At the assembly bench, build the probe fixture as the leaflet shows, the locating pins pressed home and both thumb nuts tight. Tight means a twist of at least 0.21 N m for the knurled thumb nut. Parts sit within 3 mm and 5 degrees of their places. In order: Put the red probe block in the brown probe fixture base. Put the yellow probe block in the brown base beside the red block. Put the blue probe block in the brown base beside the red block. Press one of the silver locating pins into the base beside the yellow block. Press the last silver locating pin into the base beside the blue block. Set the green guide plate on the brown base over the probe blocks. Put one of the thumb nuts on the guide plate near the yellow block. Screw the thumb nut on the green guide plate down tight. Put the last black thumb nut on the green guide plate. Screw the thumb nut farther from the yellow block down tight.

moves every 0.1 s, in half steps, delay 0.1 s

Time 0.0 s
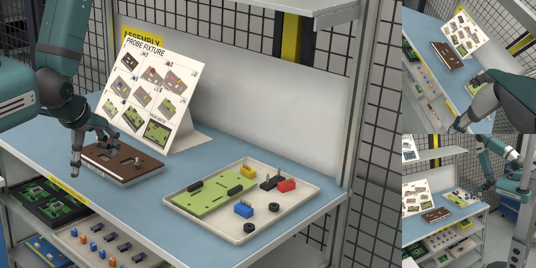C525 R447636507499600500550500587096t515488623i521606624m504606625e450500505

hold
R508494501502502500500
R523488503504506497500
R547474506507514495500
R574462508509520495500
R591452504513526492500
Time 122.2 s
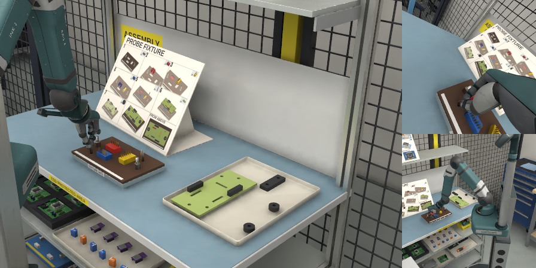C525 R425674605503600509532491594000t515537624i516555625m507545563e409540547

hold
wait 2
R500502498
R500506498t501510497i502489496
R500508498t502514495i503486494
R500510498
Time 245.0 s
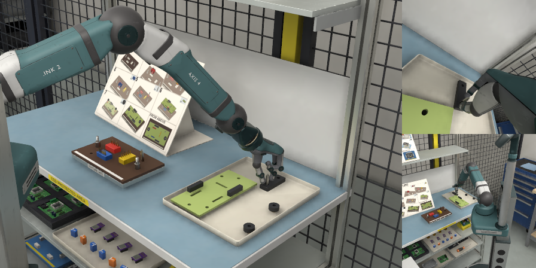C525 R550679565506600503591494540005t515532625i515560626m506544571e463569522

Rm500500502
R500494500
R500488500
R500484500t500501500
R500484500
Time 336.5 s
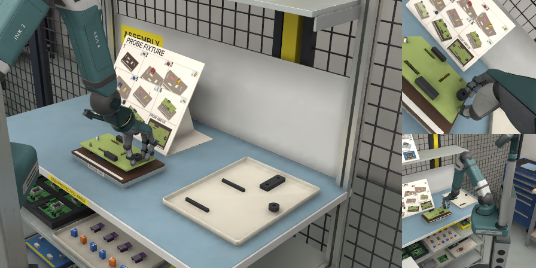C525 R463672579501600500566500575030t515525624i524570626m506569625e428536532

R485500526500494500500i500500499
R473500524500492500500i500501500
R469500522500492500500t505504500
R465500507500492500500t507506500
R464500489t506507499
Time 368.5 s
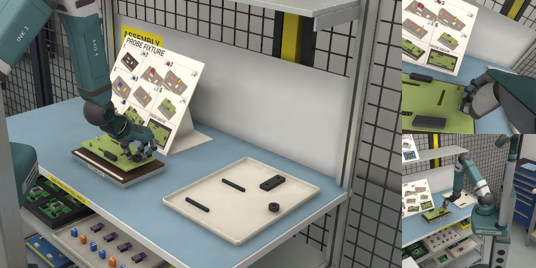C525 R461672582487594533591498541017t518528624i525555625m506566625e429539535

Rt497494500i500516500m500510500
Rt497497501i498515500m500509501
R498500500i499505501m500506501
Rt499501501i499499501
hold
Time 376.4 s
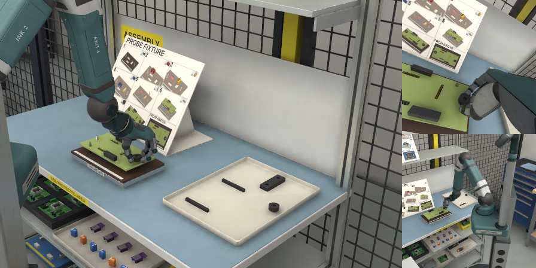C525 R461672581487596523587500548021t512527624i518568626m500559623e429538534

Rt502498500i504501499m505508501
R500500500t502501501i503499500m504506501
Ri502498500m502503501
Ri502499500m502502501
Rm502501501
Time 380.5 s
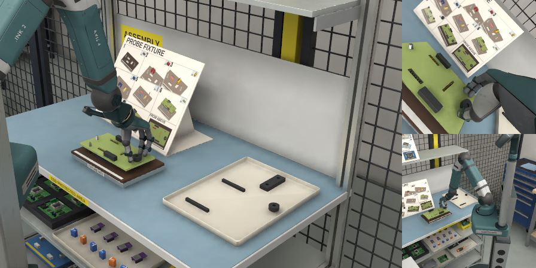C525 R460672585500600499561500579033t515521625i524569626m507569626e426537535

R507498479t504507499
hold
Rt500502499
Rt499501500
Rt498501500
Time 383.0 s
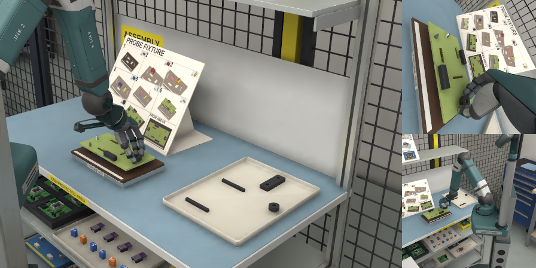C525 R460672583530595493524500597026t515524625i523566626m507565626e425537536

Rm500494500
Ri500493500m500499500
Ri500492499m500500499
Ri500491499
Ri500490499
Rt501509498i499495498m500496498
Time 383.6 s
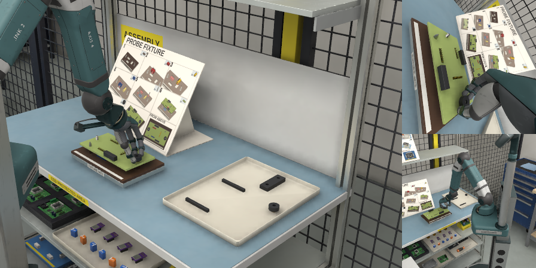C525 R460672583530595493524499597023t515523625i524560626m507562625e424537536

Rt502526493i498488495m499489496
Rt504539485i496481491m499483492
Rt505543481i496478490m499481491
Ri495477489m498480490
Ri494478490
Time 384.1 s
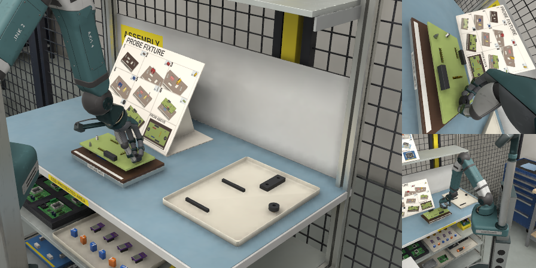C525 R461672583530595493525499597018t516526625i527558626m510560625e425537536

Rt505543480
Ri490481492
R497504496501508508500
R500504498504520516500
R502504498505526522500t508542480i490482491m495479489
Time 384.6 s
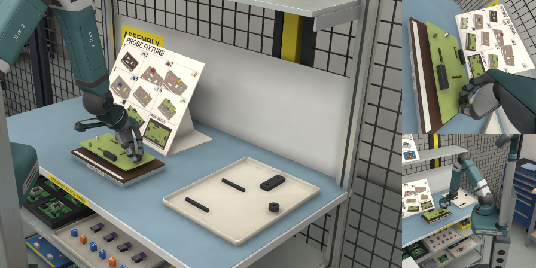C525 R460672583527596493528499596016t514526624i529555625m510561625e425537535

R502504498505528522500
R504504497507530521500
R508502497509532521500t507540480i492487493m498477488
R507502495511532519500
R507502495513532518500
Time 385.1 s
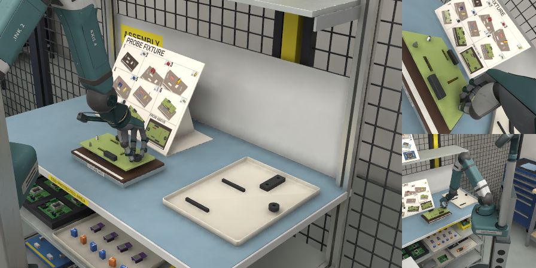C525 R460672583510599495549500587012t517530624i527550623m506562625e425537535

R507502495513534518500t507538482i493488494m498475487
R509502495513534518500
R509502495515534518500m498473486
R511502492514534516500
R511502490516532516500
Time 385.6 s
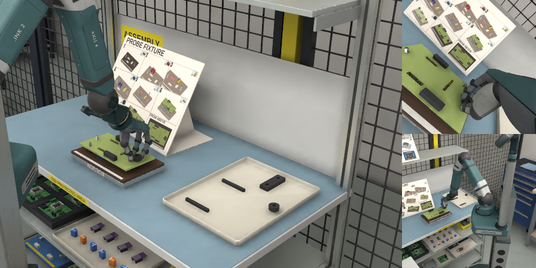C525 R459672583494600507572499569012t512530623i524550623m506564626e427537534

R511502490516532516500
R511502488518532516500t512538482i496489495m499471485
R509504489518532514500t508537482i497492495m499475488
R509504489518530514500
R511504488518528512500
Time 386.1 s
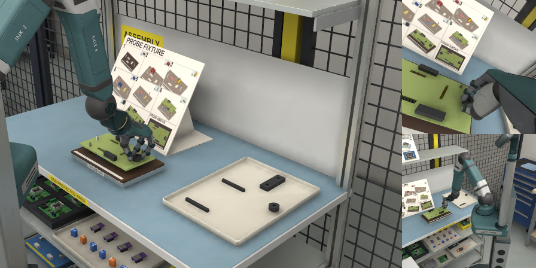C525 R460672583488597523586499552010t510531623i523546622m508566626e428538534

R511502490511520509500
R511502490505510505500
hold
hold
R504500497500500500500
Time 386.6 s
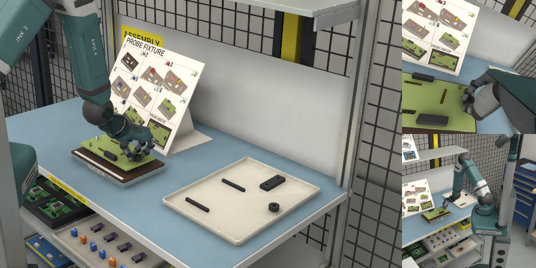C525 R459672583486594532591499541008t507533622i523546622m512566626e429539535

hold
R504500497
hold
R502500500500500500500
hold
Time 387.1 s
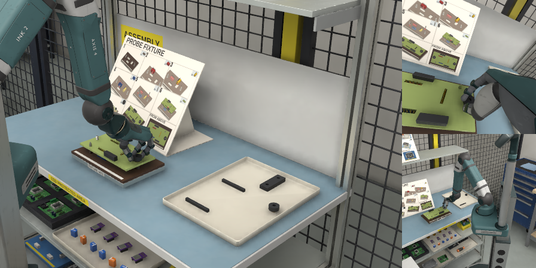C525 R459672583486594532591499542009t507533622i522546622m512566627e429539535

hold
hold
R500500500500500500500
hold
hold
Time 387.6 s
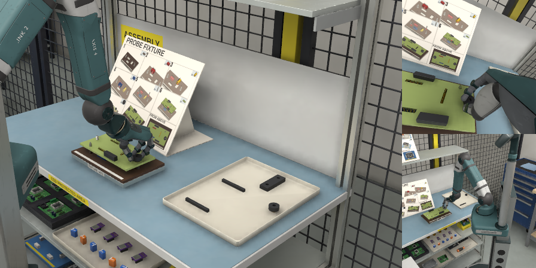C525 R459672583486594532590499543009t507533622i522547622m512566627e429539535

hold
Rt511530487i498492496m493477490
Rt504513496i499497498m497490497
Rt500499500i500501500m501500500
Rt501497500i501507502m503502499
Rt501495500i502509502m502504499
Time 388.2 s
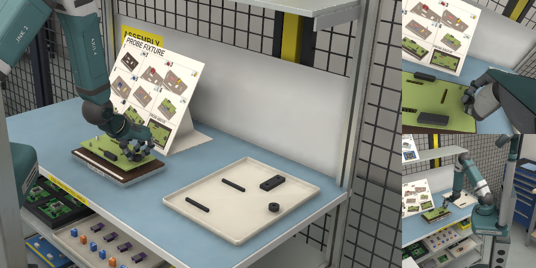C525 R459672583486594532590498543010t505531622i521543620m511568627e428538535

R502502500t505491501i502519504m499507498
Rt506493502i502525505m496504499
R504502499t506496502i502530506m496499499
Rt504500501i501531505m497496500
Rt503501501i501513502
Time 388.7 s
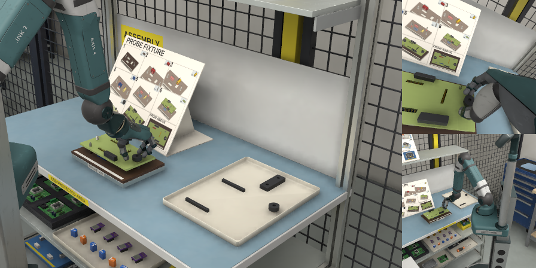C525 R459672583486594532590499543034t512523624i524571625m508573625e428538535

Ri500496500m499498500
R498500498i500490500m499499500
hold
hold
hold
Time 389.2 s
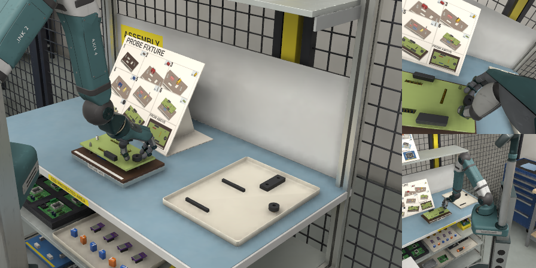C525 R459672583486594532590499543031t515524624i524570625m507570625e429539535

R500502498500502502500m499499500
R502502498501506504500
hold
hold
R500502500498496498500i500499500m500499500
R500502500495490495500
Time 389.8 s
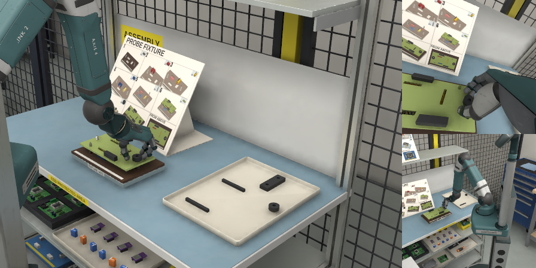C525 R460672583485593533591500541031t515524625i524570625m506570625e429538535

R500500500490482489500m500499500
R500500502486476486500
R500500502486474484500
R498500502484472484500
R498498502484472484500
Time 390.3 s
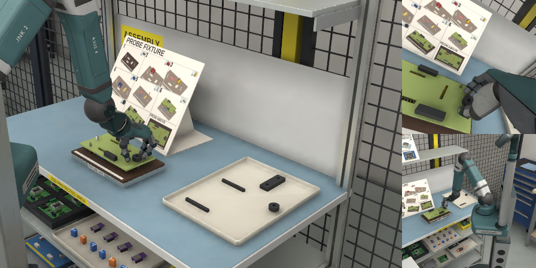C525 R460672583491597522583496555030t515524624i524569625m506569625e428538535

R499498504483472482500
R498500502485470482500
R498500502486472484500
R498500502484472484500
R498500502484472484500
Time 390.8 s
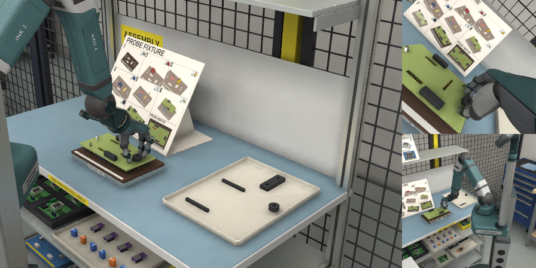C525 R460672583502600507566494575030t515524624i524569625m506569625e427537535

R498500502485470482500
R498500500485470482500
R498500500486472484500
R498502500486474486500
R498502500490480489500
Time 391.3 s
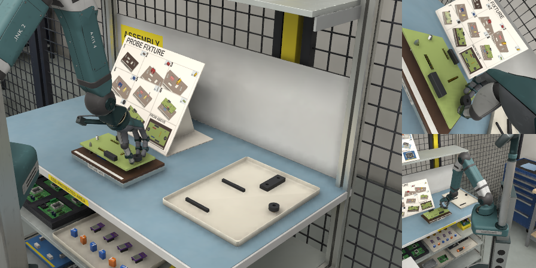C525 R460672582518598495541498591030t515524624i524569625m506569625e425537535

R500500500493488493500
R500502500497494496500
R500502500
hold
Rt500505500i500496500m500495500
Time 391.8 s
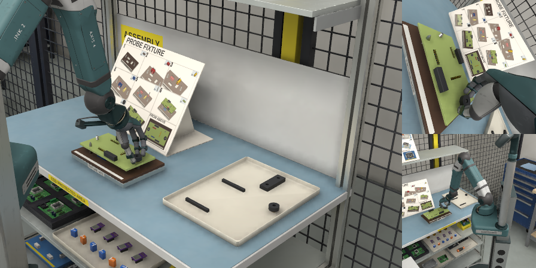C525 R460672582523597493533499594030t515524624i524569625m506569625e425537535

hold
Rt500501500i500495500m500495500
Ri500495500m500495500
Ri500495500m500499500
Ri500495500
Ri500495500
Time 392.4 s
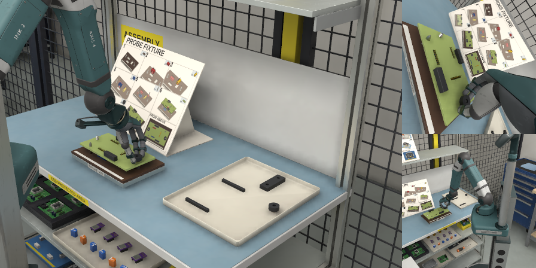C525 R460672583523597493533499594024t515525625i524563626m506563626e425537535

Rt501510498i500496499m500495498
Rt503527492i498489496m499487495
Rt505540483i497482492m499482491
Rt505542480i497480491m499481490
Rt506542480i497479491m499480490
hold
R500502500498500500500
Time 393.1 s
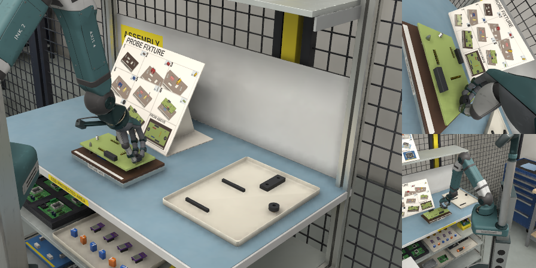C525 R460672582523597493533499594017t514528624i526560625m505561625e425537535

R504500499500502502500i494485493
R506500499503512508500
R510500499506522515500
R512498498509528519500t511540481i496484493m505479489
R512500496509530519500
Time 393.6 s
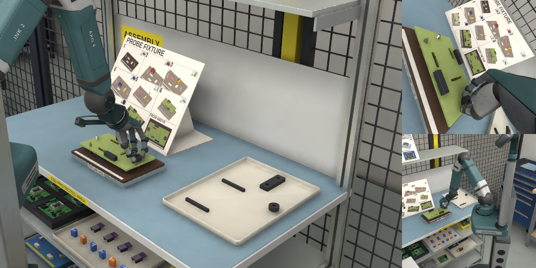C525 R459672583516598493542500591015t511529624i524557624m500562625e425537535

R514500496511532519500
R513500494513534518500t502536482m504477488
R513500492513534518500
R515500492512534516500
R515500490514534516500t505537481m503478489
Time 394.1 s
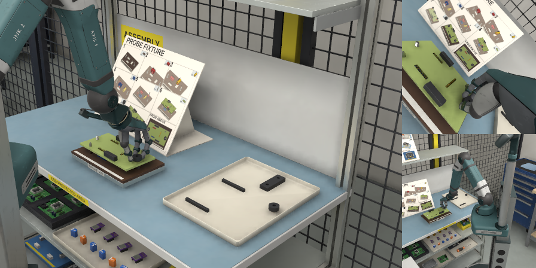C525 R459672583501600500562500579013t516532623i523555624m502564625e426537535

R515500490516534516500
R515500490516534516500
R512500488516532514500
R512500488518532514500
R510502486516530514500i499489495m506476490
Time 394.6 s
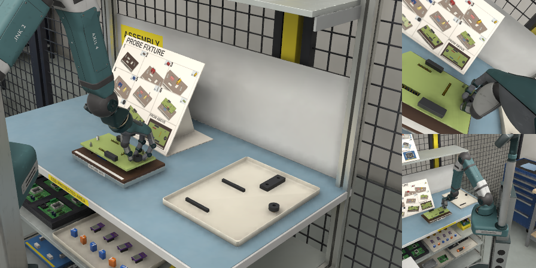C525 R460672583490598514580499560005t519537622i521551622m499564625e427537534

R508502487511520509500
hold
Rt497521489i496487494m501478490
R496500488
Rt496522488i497484492
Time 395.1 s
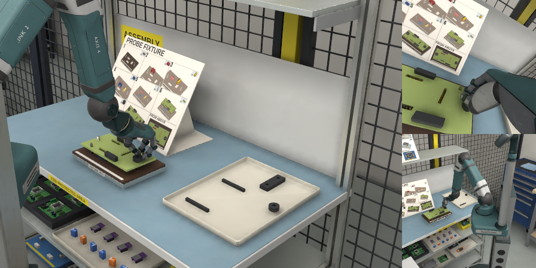C525 R462672583488596524587498549000t525548618i522553624m505559625e429538534

Ri502482492m501479489
R500498498500500500500m501478489
Rt496520488i496479490
Ri501478490
Rt498520488i500477490
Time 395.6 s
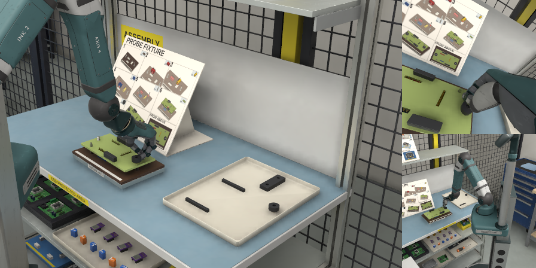C525 R462672584488596525587498550000t522551618i519556625m506552623e429538534

Rt498520489i497478490m498485491
Rt496512494i498482492m498491494
Rt493492502i499497498m500506500
Rt491474505i499512500m501516502
Rt492472505i499515501m502517502
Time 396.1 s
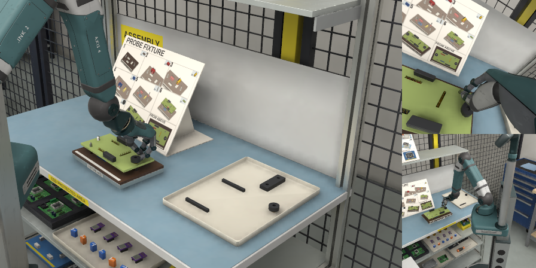C525 R462672584488596525587498550000t523550619i526557626m503551623e429538534

Rt494474505i500512501m502515502
Rt493473505m501507501
R495502491t492472505
Rt490471504
Rt488471503i500499499
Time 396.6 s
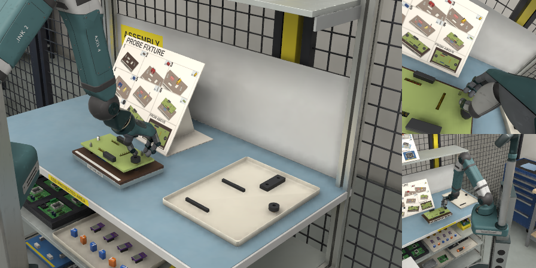C525 R462671584488596525587498549019t522536621i524571626m506570625e428538534

Rt487477501
Rt486477501
Rt485478501
Rt484479500
R490506489t483479500
Rt481477499i500503500m500502500
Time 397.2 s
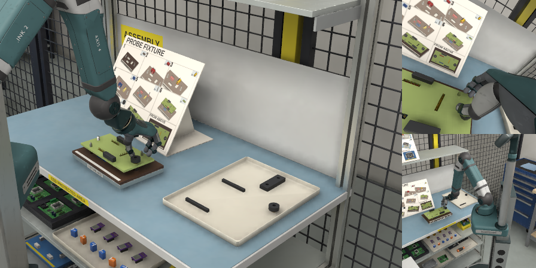C525 R463671584488596525587498549029t521526624i524570625m506570625e428538534

R488504486t480476499
R485500480498500502500t479476499m500502500
R485496480t478476498
R495486495500500500500t492495499
R499490504t510512501
Rt514516501
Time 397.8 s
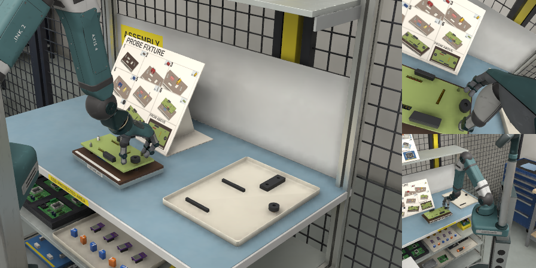C525 R461670581487596525588499548054t501504623i524572625m506572625e427536532

Rt510513500
Rt505507500
hold
hold
hold
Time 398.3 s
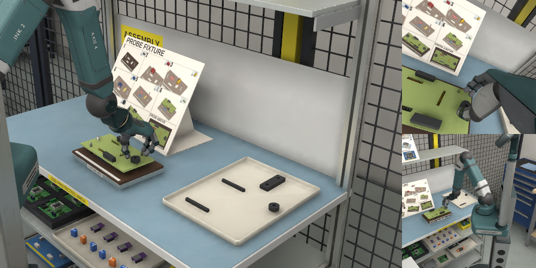C525 R461669582487596524587499549037t515521624i524572625m506572625e427536532

R500500502
hold
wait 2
R500498498498496498500
R500498498495492497500
R500500498491486493500
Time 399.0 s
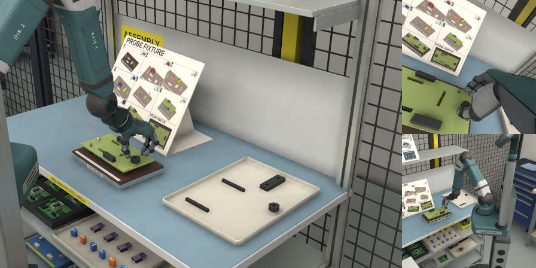C525 R461669582487596524587499549036t515521624i524572625m506572625e427536532

R498500498486478490500
R495500497484474488500
R495498495484472486500
R495498495484472486500
R495500497484474488500
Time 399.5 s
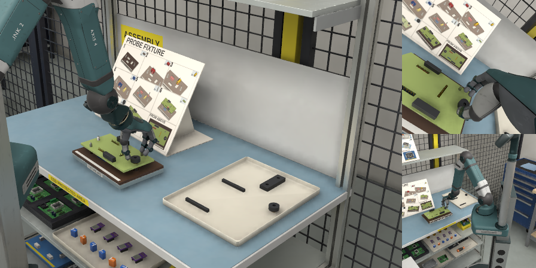C525 R461669581493599511576498565036t515521624i524572625m506572625e426535531

R496504499486478490500
R498508498491484493500
R498512498495492497500
R500516500
R500512500
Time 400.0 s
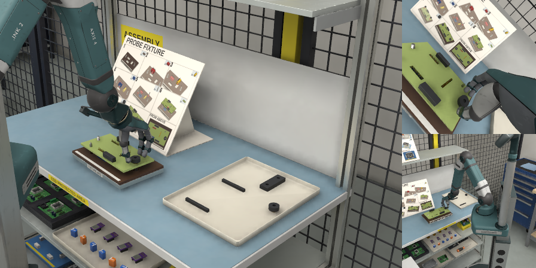C525 R460670579500600500564500577036t515521624i524572625m506572625e426535532

hold
hold
R493498493
R492498485t501510498i499495499m500495499
R507500477500504500500t500503500i500497500m500497500
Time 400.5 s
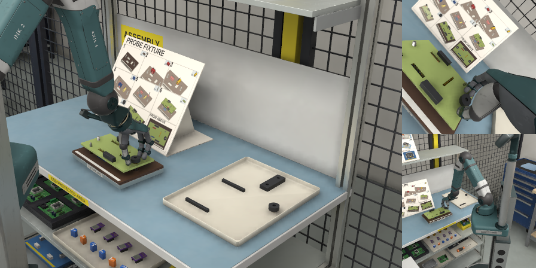C525 R459672579500600500564500577036t515522624i524572625m506572625e426535532

R525500476500508500500t501513497i499493499m500493498
R532500496t502523493i498486497m499488496
R527500520t502525491i498484496m499489496
R504500532500496500500t499488503i500503501m500505502
R484500530500492500500t501479506
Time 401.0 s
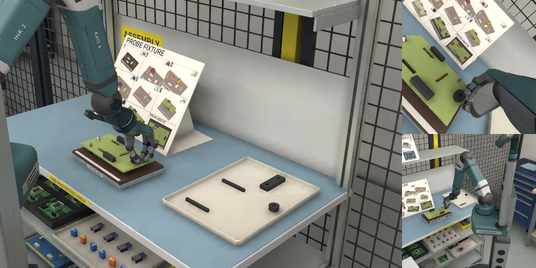C525 R464672578500600500567500575002t513543619i523559623m506559621e428536532

R469502526500490500500t505476506
R460504520500490500500t511479504
R454502506500492500500t517487502
R464500487t513498500
R490500471500504502500t502506500
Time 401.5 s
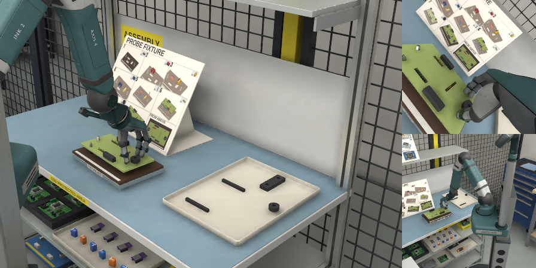C525 R458672583500600499561500579039t515515625i524569626m506569625e425536534

R520500469500510500500t497509500
R536502469500512500500
R542502470500512500500m499494499
R537500493t499502499i500497499m500495499
R527500519m500499500
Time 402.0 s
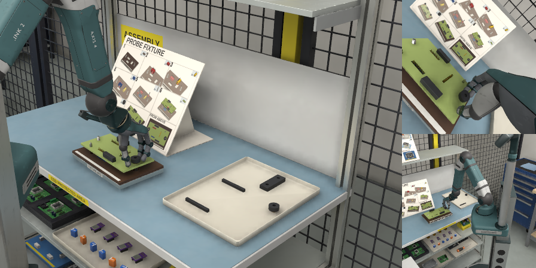C525 R461672576500600500566500575033t516523625i524573626m506570625e427535532

R506500531500496500500
R486500528500492500500m500501500
R473498524500490500500
R470500520500492500500t504504500
R484500502500498500500t506506500
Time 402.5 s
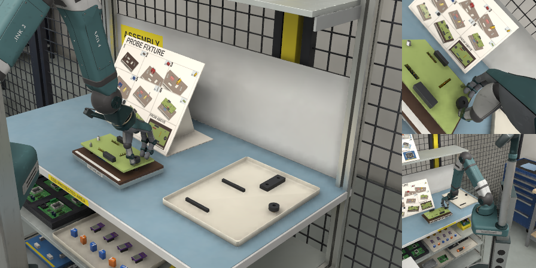C525 R462672581500600499563500577034t510520624i524569625m506569625e427536534

R500500482500504500500t505507500
R505498479
hold
R502500500t499499500
Rt498498500
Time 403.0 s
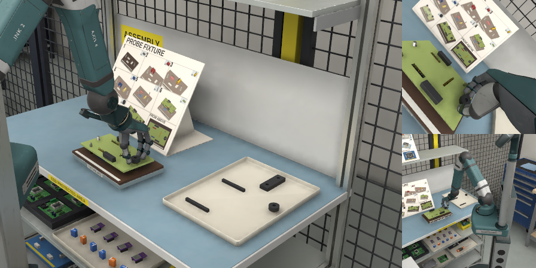C525 R460672580500600500563500577028t517526624i524569625m506569625e426536533

hold
hold
R500500500500496498500
R500500500497492494500
R498500500495486491500
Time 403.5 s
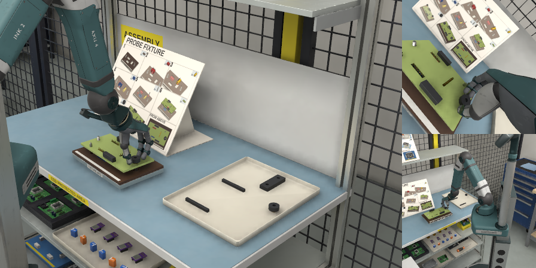C525 R460672580501600499563500578029t515525624i524569625m506569625e426536533

R496500501494480487500
R496500501492476483500
R496500501492474483500
R496502501492474483500
R496502501491472481500
